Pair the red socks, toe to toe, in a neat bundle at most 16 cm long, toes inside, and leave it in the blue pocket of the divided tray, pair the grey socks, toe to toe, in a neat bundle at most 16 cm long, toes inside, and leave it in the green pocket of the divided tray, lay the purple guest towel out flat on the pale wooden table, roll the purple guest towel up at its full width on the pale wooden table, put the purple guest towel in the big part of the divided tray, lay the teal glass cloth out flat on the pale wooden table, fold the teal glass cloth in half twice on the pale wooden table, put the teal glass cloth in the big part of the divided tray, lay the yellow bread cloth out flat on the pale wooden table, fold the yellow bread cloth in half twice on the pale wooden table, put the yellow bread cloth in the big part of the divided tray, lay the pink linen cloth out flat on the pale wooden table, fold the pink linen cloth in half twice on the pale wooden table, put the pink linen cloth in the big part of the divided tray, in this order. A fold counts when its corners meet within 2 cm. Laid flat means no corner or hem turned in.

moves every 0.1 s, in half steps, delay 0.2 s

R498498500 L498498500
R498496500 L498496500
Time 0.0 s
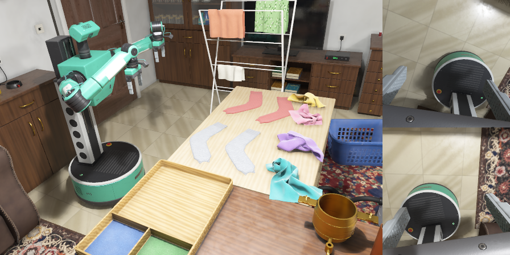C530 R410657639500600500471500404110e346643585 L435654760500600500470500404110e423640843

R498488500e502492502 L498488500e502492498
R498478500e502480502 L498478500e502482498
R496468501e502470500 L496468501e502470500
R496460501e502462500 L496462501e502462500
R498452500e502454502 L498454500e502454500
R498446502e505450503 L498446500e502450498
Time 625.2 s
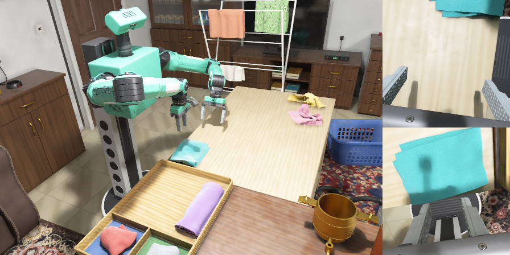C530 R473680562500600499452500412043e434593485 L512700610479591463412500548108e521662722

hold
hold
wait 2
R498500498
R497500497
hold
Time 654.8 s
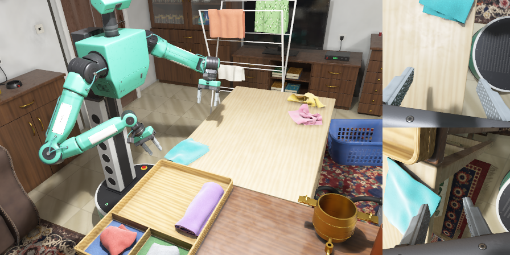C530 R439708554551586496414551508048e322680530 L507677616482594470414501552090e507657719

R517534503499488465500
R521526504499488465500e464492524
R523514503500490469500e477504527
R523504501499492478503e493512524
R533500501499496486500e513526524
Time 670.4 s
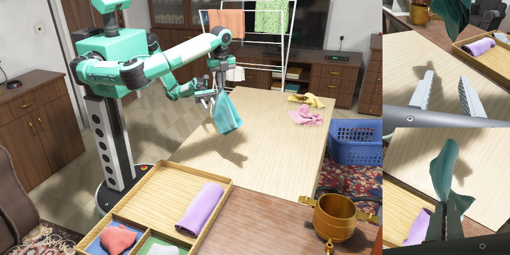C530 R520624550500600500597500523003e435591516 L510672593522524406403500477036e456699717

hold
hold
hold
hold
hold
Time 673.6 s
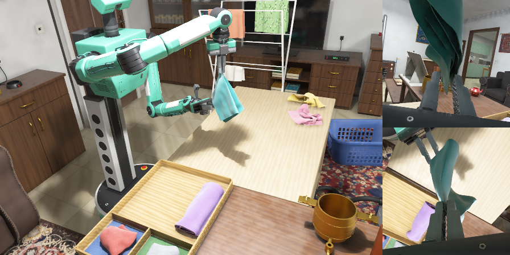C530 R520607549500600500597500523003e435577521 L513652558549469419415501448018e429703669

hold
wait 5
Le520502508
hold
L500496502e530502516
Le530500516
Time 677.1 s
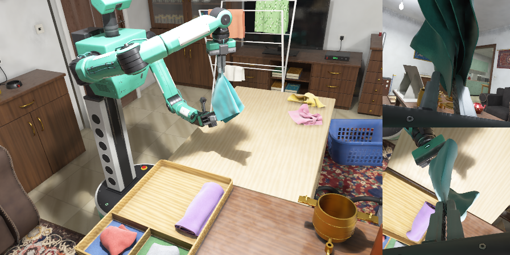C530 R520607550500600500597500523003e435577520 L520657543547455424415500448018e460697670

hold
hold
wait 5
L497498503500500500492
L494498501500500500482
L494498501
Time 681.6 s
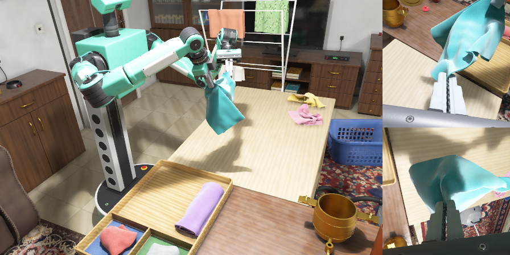C530 R508611524532591528525463590003e405595494 L531616562492566425401502513002e508649659

R509500523496480489500 L512450520529514492500
R512500526496480489500 L510450520529514492500e524400489
R512500528496482489500 L509452521531516491500e523394495
R515498530494482489500 L511454522531516491500e518392500
R515500530494480489500 L511458524531514491500e512394497
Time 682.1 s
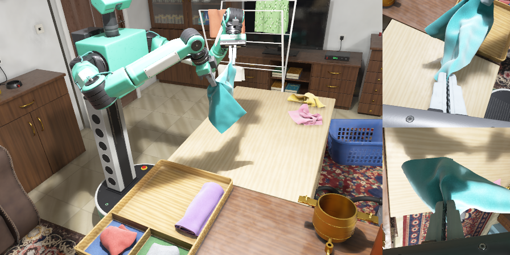C530 R511611530536589530506466594003e407597495 L534603566488584447404503527002e516623655

R514498526495480487500e513504505 L511458522529514492500e503394497
R511500522495482487500 L509464523529516492500e499400494
R510496520495484487500 L506466519529516492500e493398497
R509498521493484487500 L506474517529516490500e488398501
R508496519493484485500 L506476519526516486500e484404499
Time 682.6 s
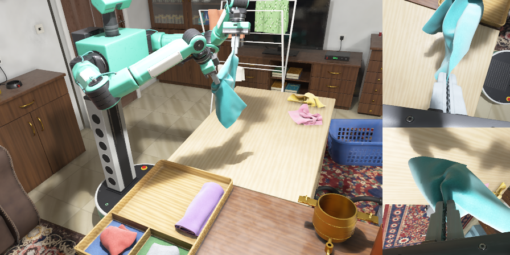C530 R515612535540586531487471595003e409598495 L537594571489596474409500540002e517597655

R508492519494486483500 L506478517525516484500e479414496
R508488519494488483500 L505480515525518484500e473420487
R508488519494488483500 L507482513525518484500e468426482
R508488519494486483500 L507484515525518484500e465436479
R508484519494486483500 L507484515523518485500e467444478
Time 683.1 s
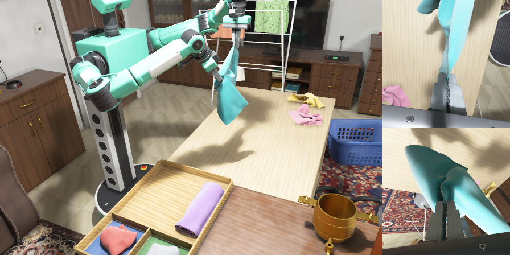C530 R517610540548582532472480594003e409600495 L539589575499600498416500554002e511575655

R505486515495490487500 L503490512519514486500e471460480
R503490512496492491500 L503494512514510489500e480474484
L500496508507506494500
hold
R499498504
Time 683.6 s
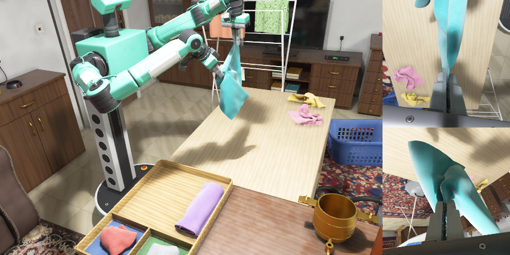C530 R519608542553578533462486592003e409601495 L541587577510599513422500563002e506565652

hold
hold
hold
hold
L497500505
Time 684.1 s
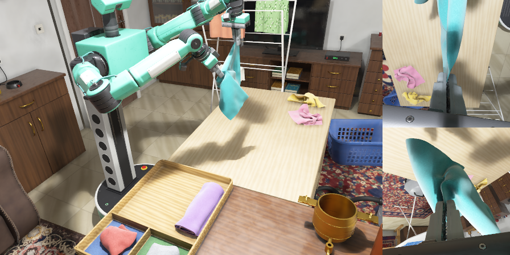C530 R519608542553578533463486592003e409601495 L541587577510599513422500563002e506565652

hold
hold
hold
hold
hold
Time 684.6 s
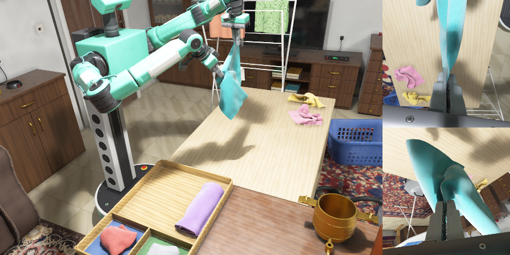C530 R519608542553578533463486592003e409601495 L541587577510599513422500563002e506565653

hold
hold
hold
hold
R500500502501500496515
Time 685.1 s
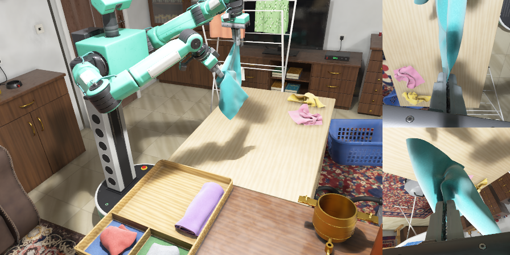C530 R519608542553578533463486592003e409601495 L541587577510599513422500563002e506565653

R500502500501500494526
R492506493500500490500
R483510487499498486505
R467512478499498484500
R453512473499500484500
R448518478499500486500
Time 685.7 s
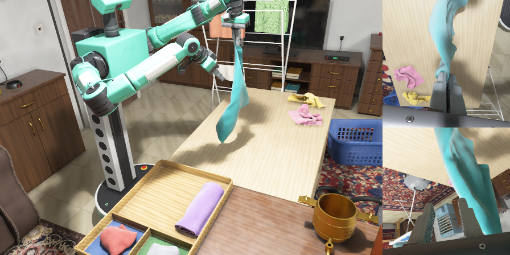C530 R517610540559573534461489591034e402605492 L541587577510599513422500563002e506565653

R455526489501498485500
R460538496501498485500
R463548500503498485505
R464558504503498485500 L499498504
R462564504503498485500
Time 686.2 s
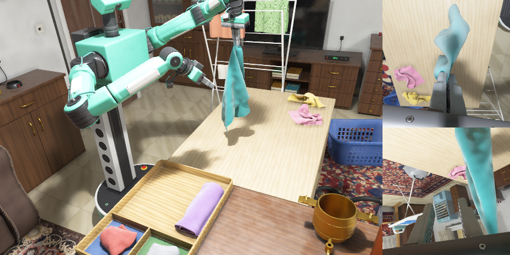C530 R505617536569564534459495591034e384614487 L541587577510599513422500563002e506565653

R461576508503498485497
R461586510503498485500e436538499
R464592514503496485500e441536502
R466592515503498487500
R473580516502498489500
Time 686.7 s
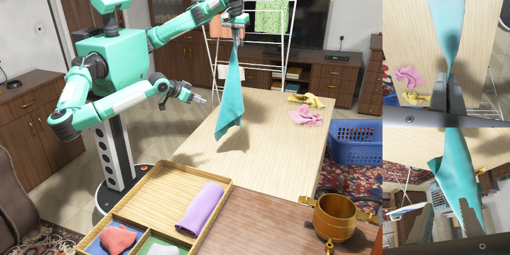C530 R496637537576553537457498590036e366624486 L541587577510599513422500563002e506565653

R481560516500498492500
R490532510
R495510507500500498500
hold
hold
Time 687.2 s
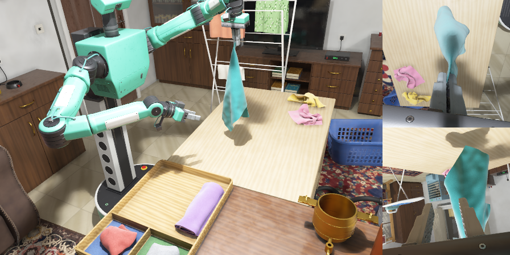C530 R491653539579547539456500590036e360629487 L541587577510599513422500563002e506565653

hold
hold
R500498502
hold
R501496504
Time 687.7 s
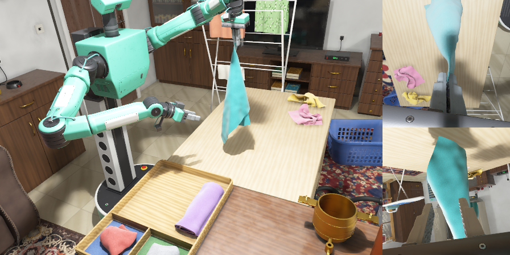C530 R491653539579547539456501590036e360629487 L541587577510599513422500563002e506565653

hold
hold
hold
hold
hold
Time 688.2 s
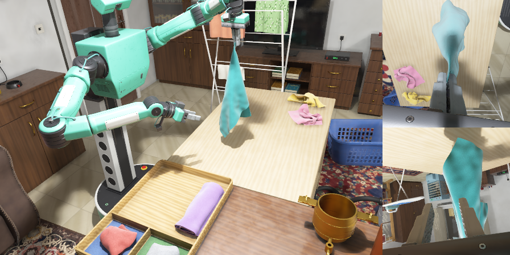C530 R491653539579547539456501590036e360629487 L541587577510599513422500563002e506565653

hold
hold
hold
hold
hold
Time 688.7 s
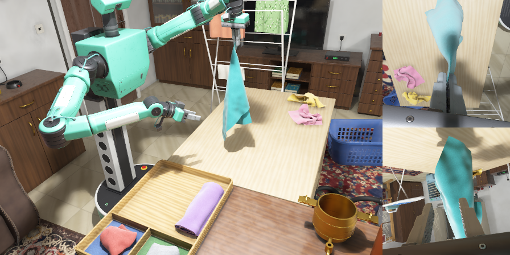C530 R491653539579547539456501590036e360629487 L541587577510599513422500563002e506565653

hold
hold
hold
hold
hold
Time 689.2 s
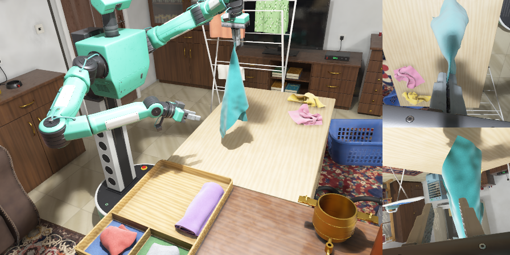C530 R491653539579547539456501590036e360629487 L541587577510599513422500563002e506565653

hold
hold
hold
hold
hold
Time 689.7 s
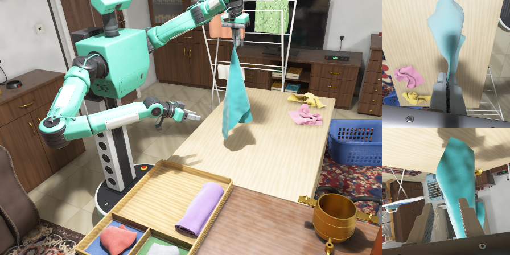C530 R491653539579547539456501590036e360629487 L541587577510599513422500563002e506565653

hold
hold
hold
hold
hold
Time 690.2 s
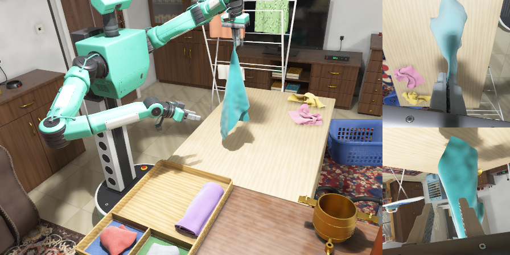C530 R491653539579547539456501590036e360629487 L541587577510599513422500563002e506565653

hold
hold
hold
hold
hold
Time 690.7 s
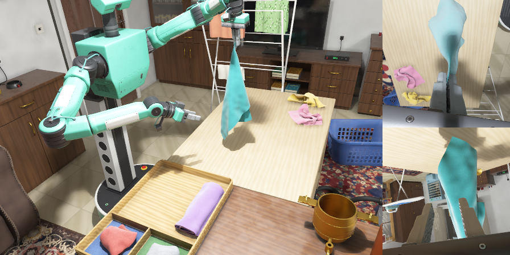C530 R491653539579547539456501590036e360629487 L541587577510599513422500563002e506565653

hold
hold
hold
hold
hold
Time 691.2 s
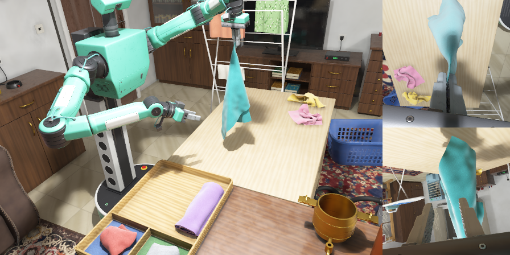C530 R491653539579547539456501590036e360629487 L541587577510599513422500563002e506565653

hold
hold
hold
hold
hold
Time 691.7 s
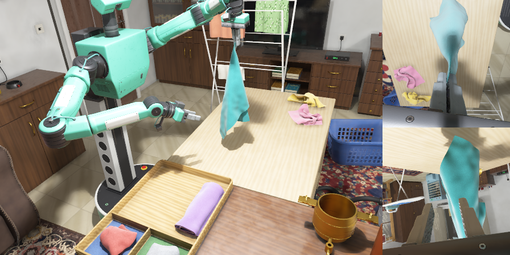C530 R491653539579547539456501590036e360629487 L541587577510599513422500563002e506565653

hold
hold
hold
hold
hold
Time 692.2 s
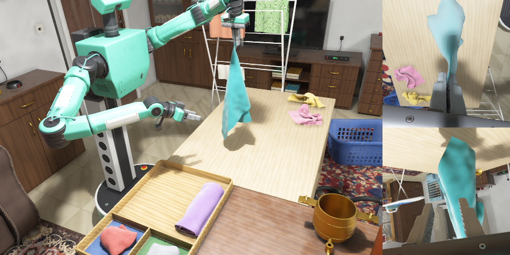C530 R491653539579547539456501590036e360629487 L541587577510599513422500563002e506565653

hold
hold
hold
hold
hold
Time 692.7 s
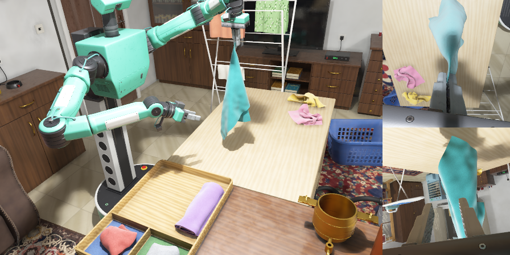C530 R491653539579547539456501590036e360629487 L541587577510599513422500563002e506565653

hold
hold
hold
hold
hold
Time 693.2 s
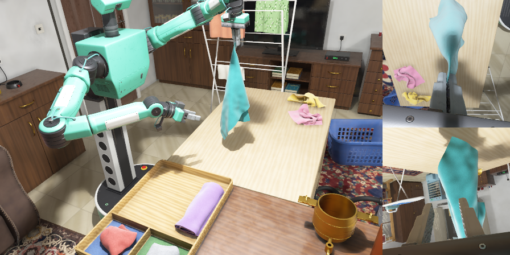C530 R491653539579547539456501590036e360629487 L541587577510599513422500563002e506565653

hold
hold
hold
hold
hold
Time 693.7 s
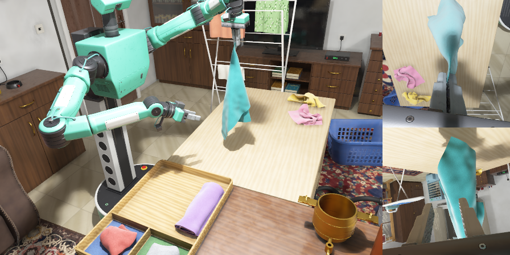C530 R491653539579547539456501590036e360629487 L541587577510599513422500563002e506565653

hold
hold
hold
hold
hold
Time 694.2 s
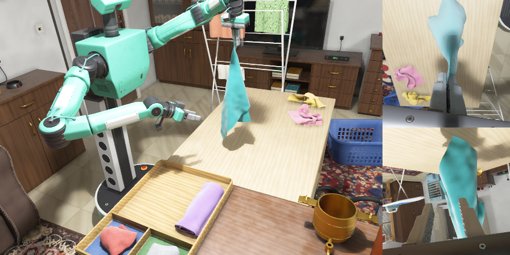C530 R491653539579547539456501590036e360629487 L541587577510599513422500563002e506565653

hold
R509504492502494498500
R522512477503486495500
R535522464505476493500
R546528457507470492500
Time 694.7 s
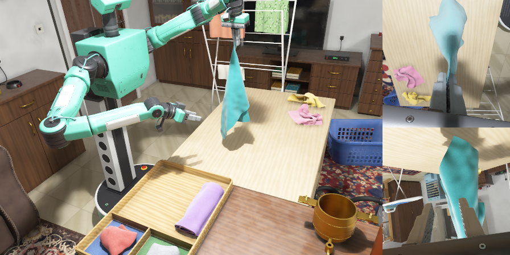C530 R493654537578545543452500588036e361630487 L541587577510599513422500563002e506565653

R552532458508468490500
R556532464510466488500
R557532469508466488500
R558528473508468490500
R561524479507468492500
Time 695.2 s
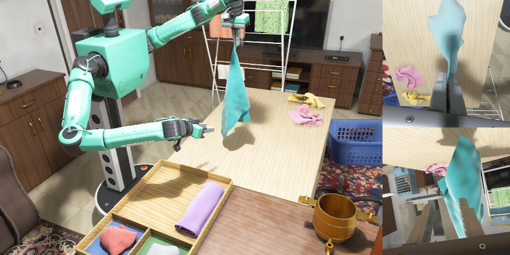C530 R507663526565535567429499570036e378646493 L541587577510599513422500563002e506565653

R562524485507468494500
R564524492505470495500
R563524499505472497500
R554520503503476497500
R544516505503482497500
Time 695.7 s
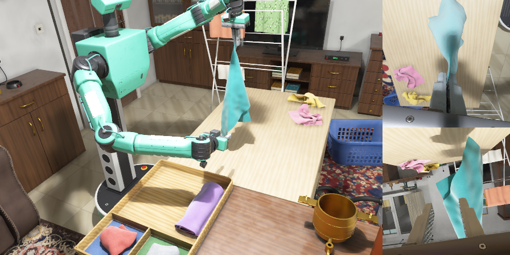C530 R523670521546526585412500547036e410648506 L541587577510599513422500563002e506565653

R524508505502490498500
hold
hold
R496498501
hold
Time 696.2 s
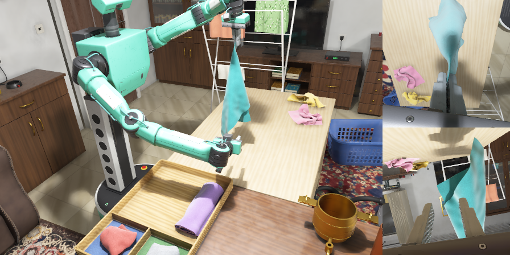C530 R529672522538523589408500539036e427643515 L541587577510599513422500563002e506565653

hold
hold
hold
R495496503
R493496504
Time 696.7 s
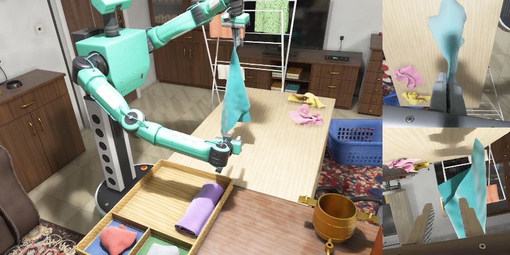C530 R529672522538524589408500539036e427642516 L541587577510599513422500563002e506565653

hold
hold
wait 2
R495496505
R493496506 L495498505 B501500500
R489496506 L489498506 B504500500
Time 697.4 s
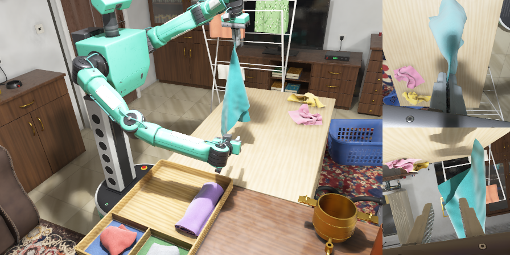C530 R529672522538524589408500539036e426643515 L541587577510599513422500563002e506565653

R486496509 L486498509 B506500500
R484498510 L486500509 B508500501
R478500511 L482500512 B510500501
R476496513 L477498515 B512500501
R472498514 L475498516 B513500500
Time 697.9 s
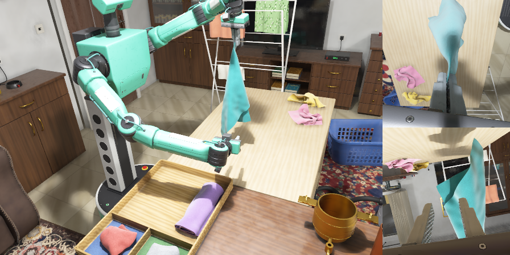C530 R529672522538524589408500539036e423646510 L541587577510599513422500563002e510565654

R470496515 L472498514e503494514 B514500501
R466498515 L469498517500502502500 B516500501
R469498517 L467498517 B517500501
R469498517 L469500517 B517500501
R469496517500500500500 L471498516500500500500 B516500501
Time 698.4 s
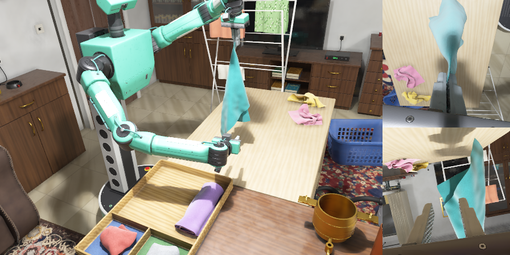C530 R528672522538524589408500539036e419650501 L540587577510599513422500563002e518563657

R466496515 L469496517 B516500501
R466496515 L467496517 B516501501
R470498515500500500500 L471498516 B515501501
R474500514 L477500515 B514500500
R478498513 L478498513 B512500500
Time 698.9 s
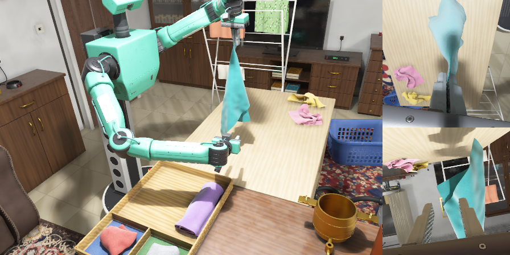C530 R528672522538524589408500539036e417653494 L540587577510599513422500563002e527563658

R478498511 L478498511 B510500501
R482496510 L482498510 B508500501
R486496509 L486496511 B507500500
R491498506 L491498506500502500500 B505500500
hold
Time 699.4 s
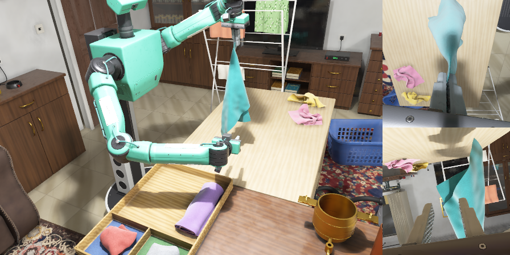C530 R528672522538524589408500539036e416654490 L541587577510599513422499563002e532562658

hold
hold
hold
L499498504
hold
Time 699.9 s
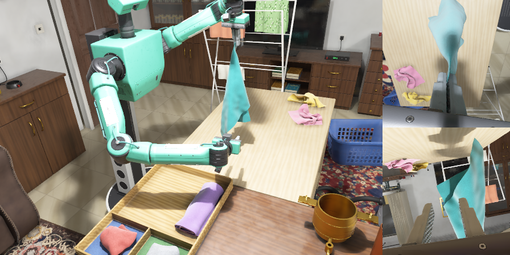C530 R528672522538524589408500539036e416654490 L541587577510599513422499563002e533562658

hold
hold
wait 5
R497500505505500497500
R497502505511500496500
R497508507519500492500
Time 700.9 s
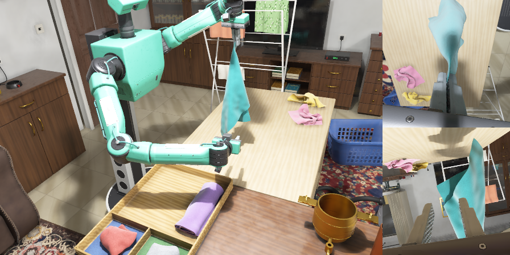C530 R528672522538524589408500539036e416655490 L541587577510599513422499563002e533562658

R497510507522500489500
R494512509526500488500
R494508509527500490500
R494508509521500491500
R496506509515500493500
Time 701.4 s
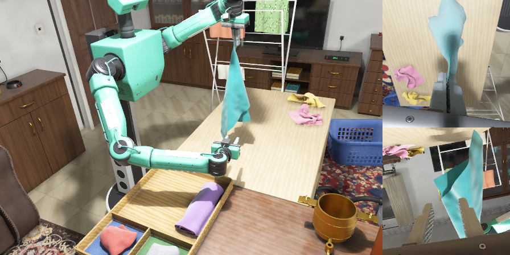C530 R528675523539503592408500539036e417663496 L541587577510599513422499563002e533562658

hold
hold
R498496502500500500500
hold
hold
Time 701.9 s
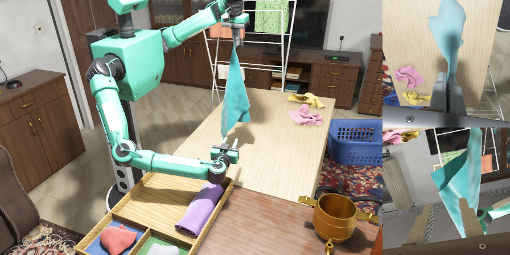C530 R527676524539493592408500539036e417666498 L541587577510599513422499563002e533562658

hold
hold
R500498502
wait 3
L499498504500506500500
L501498504500512500500e496490501
L503496503500520500500e491480506
L503494503500526500500e490476508
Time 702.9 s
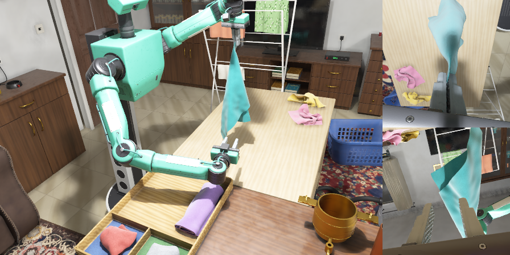C530 R527676524539494592408500539036e417666498 L541587577510599513424499565002e532562658

L503496503498530500500e490476510
L504496501498530500500e488476511
L505496503500528498500e488478509
L505496503500528498500e488478509
L503496503498528500500e488478509
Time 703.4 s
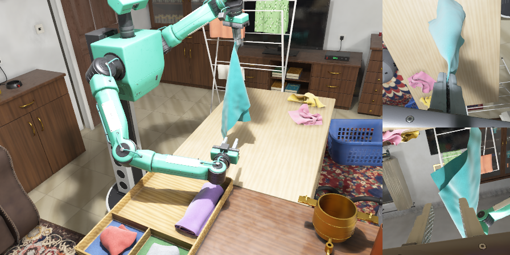C530 R527676524539494592408500539036e417666498 L542587577513599510442499581002e529555662

L505496503498528500500e487480507
L505496503500530500500e489482504
L504496501500530500500e497490503
L502496502500528500500
L503498503500528500500
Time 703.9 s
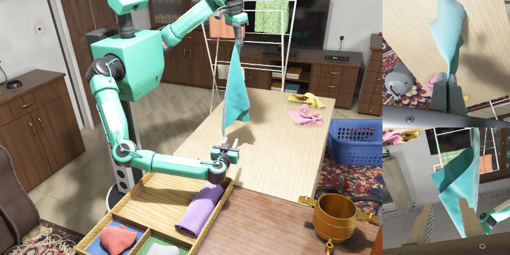C530 R527676524539494592408500539036e417666498 L544586576515599506464499593002e526549665

L505498503500530500500
L505498503498530500500
L505498503498528498500
R498498502 L503498503500528498500
L503496503500528500500
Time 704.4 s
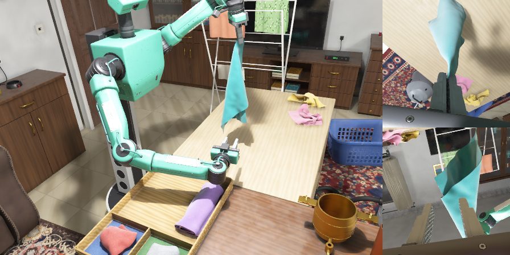C530 R527676524539494592408500539036e417666498 L545586576516599502489500599002e528551667

L502496502500530500500
L504496501500528500500
L504498501500528500500
L503498503500528500500
L503498503500530500500
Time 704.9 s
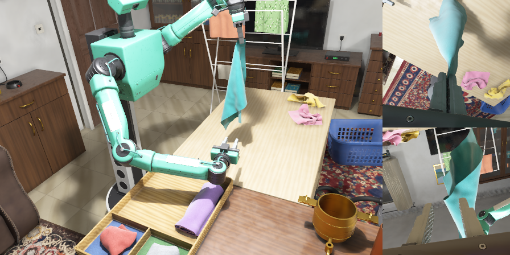C530 R527676524539494592408500539036e417666498 L546585576517599498515500599002e530553668

L503498503498530500500
L504500501498528500500
L505500503500528500500
L505500503500528500500
L503498503500528500500
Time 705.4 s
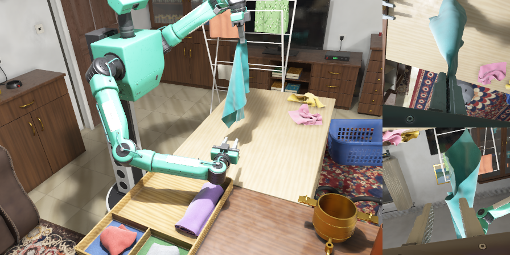C530 R527676524539494592408500539036e417666498 L548586576515599493540500592002e531556670

L500498502500530500500
L502498502500530500500
L502500502500528500500
L503500503500528500500
L503498503500530500500
